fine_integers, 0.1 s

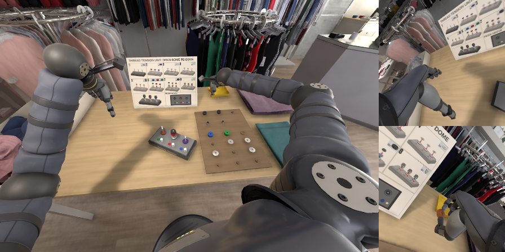R 663 -485 109, 20 -9 -97, 87 -43 22, 10, tips 18 29 106, 18 64 108, 6 45 63, -10 43 56, -22 42 51. L 609 47 237, 0 0 -100, -100 0 0, 96, tips 15 12 123, 21 -106 124, 4 -106 125, -13 -107 122, -28 -104 102. Base. Camera 120 -37 545, 59 -32 -74, -47 -88 0
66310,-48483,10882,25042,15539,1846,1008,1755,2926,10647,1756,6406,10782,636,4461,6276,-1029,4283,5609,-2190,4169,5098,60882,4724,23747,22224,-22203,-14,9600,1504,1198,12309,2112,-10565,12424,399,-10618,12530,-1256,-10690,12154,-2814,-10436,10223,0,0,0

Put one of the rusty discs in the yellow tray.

68722,-51959,10863,25213,14747,1949,0,1804,3406,10451,1807,5866,10524,636,4465,6335,-1066,4238,5564,-2150,4166,5093,60879,4713,23761,22218,-22202,-13,9600,1504,1196,12309,2112,-10564,12424,399,-10617,12530,-1256,-10692,12153,-2814,-10436,10223,-2,-1,-1
